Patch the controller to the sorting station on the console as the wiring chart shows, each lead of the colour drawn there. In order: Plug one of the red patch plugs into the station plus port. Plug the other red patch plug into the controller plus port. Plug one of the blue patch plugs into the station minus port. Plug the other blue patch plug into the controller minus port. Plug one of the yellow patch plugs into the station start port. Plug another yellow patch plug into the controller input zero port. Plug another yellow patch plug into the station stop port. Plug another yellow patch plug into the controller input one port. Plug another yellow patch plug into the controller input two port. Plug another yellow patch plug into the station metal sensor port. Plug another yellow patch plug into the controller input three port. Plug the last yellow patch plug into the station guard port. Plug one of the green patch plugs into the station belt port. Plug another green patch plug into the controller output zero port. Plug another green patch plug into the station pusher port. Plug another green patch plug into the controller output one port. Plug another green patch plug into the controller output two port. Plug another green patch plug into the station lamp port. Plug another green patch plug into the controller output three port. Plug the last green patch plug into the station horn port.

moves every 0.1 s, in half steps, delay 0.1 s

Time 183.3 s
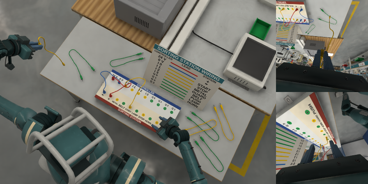C574 R527832305454577545430500429050e568777209 L392755379541579545426500567010e327768326

L527498478498502499500
L533498476497502501500
L540498473497502501500
L544498468497504501500
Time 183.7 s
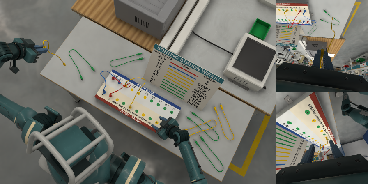C574 R527832305454577545430500429050e568777209 L398754374541580544427500568010e328766328

L548498463497504501500
L553498462497504501500
L556498459497504501500
L557498457497504501500
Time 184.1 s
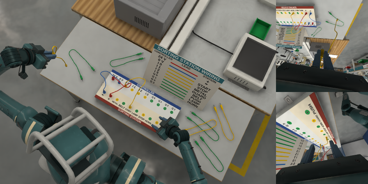C574 R527832305454577545430500429050e568777209 L411754365541581541429500570010e332758333

L560498454497504503500
L564498456497504503500e533448525
L568498455497504501500e536444524
L570498456499504502500e541442526
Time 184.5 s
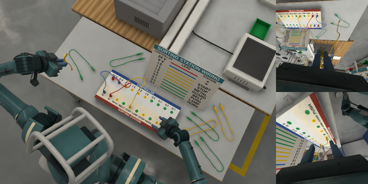C574 R527832305454577545430500429050e568777209 L425753355540583539430500572010e339747339

L570500456497504501500
L568498455497504501500
L569496453498504499500
L572496452498504499500
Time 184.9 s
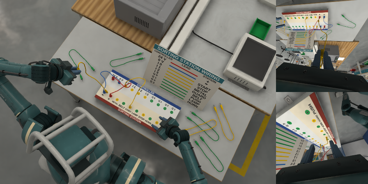C574 R527832305454577545430500429050e568777209 L438753347540584537432500573010e347738344

L568498455499504502500e567442510
L568500457499504502500e567444504
L568500457498504499500e570450503
L569500460498504499500e572454502
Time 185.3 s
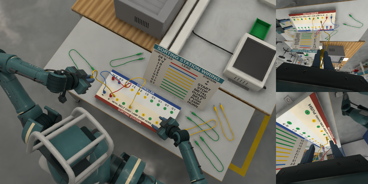C574 R527832305454577545430500429050e568777209 L454753337540585535434500575010e362725347

L568500462e574458496
L566500461500504500500e576462492
L564498460e573466489
L564498462498502499500e571470486
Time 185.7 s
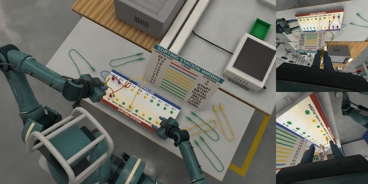C574 R527832305454577545430500429050e568776209 L470753328540585534436500577010e383714346

L561500463498502499500e568476483
L557502464500504500500e564480484
L553500467e558484481
L549500472500502500500e554486482
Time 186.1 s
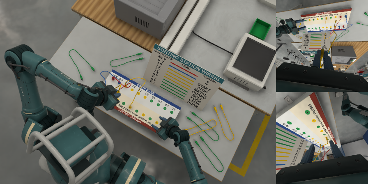C574 R527832305454577545430500429050e568777209 L482753321540585532437500578010e394710343

L543500476500502500500e544490485
L536500479498502499500e537492486
L530500483
L525500486500502500500
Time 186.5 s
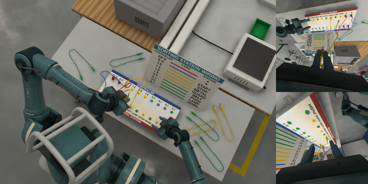C574 R527832305454577545430500429050e568777209 L491753316541586531438501578010e404707340

L521500489
L517500489
L512500492
L508500495
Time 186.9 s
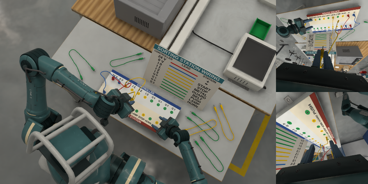C574 R527832305454577545430500429050e568777209 L495753314541586531438500579010e409707338

L505498498
L503498497
hold
hold
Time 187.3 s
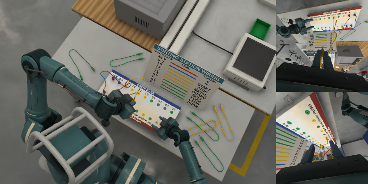C574 R527832305454577545430500429050e568777209 L496753313541586531438501579010e411706337

hold
hold
hold
hold
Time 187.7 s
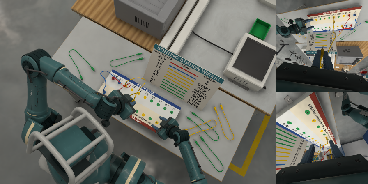C574 R527832305454577545430500429050e568777209 L496753313541586531438501579010e411706337

hold
hold
hold
hold
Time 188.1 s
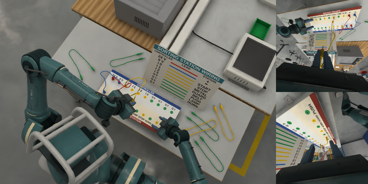C574 R527832305454577545430500429050e568777209 L496753313541586531438501579010e411706337

hold
hold
hold
hold
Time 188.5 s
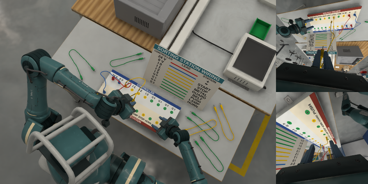C574 R527832305454577545430500429050e568777209 L496753313541586531438501579010e411706337

hold
hold
hold
hold
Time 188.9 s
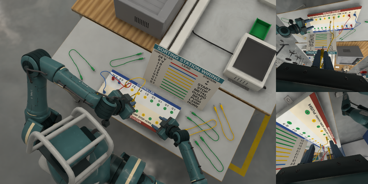C574 R527832305454577545430500429050e568777209 L496753313541586531438501579010e411706337

hold
hold
hold
hold
